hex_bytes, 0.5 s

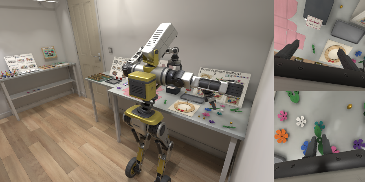R 586 611 1001, 43 90 -7, -16 0 -99, 17. L 338 419 1349, 0 100 0, 83 0 -56, 110. Base. Camera 672, -2 40 91, 100 4 0

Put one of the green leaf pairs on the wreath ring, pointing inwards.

35A5AB5C57417E799CEBA800800800800800800000800800800
